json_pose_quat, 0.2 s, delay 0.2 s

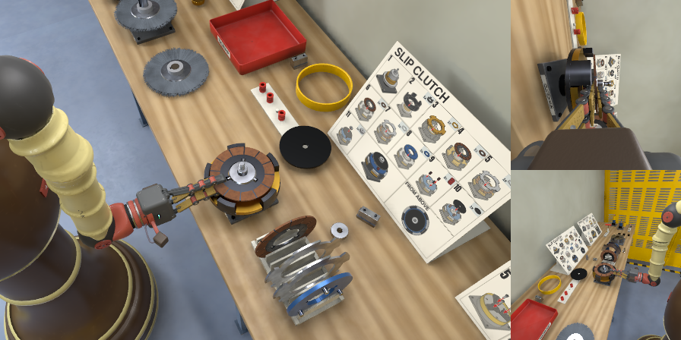R 574 -12 100, 94 34 -3, 3 1 100, 4. Base. Camera 609 -535 962, 5 53 -84, 99 -10 0
{"arm": {"position": [0.574, -0.012, 0.100], "rotation": [0.401, 0.412, 0.587, 0.570], "gripper": 0.004}, "base": [0.000, 0.000, 0.000]}

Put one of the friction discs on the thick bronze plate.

{"arm": {"position": [0.574, -0.012, 0.095], "gripper": 0.000}}
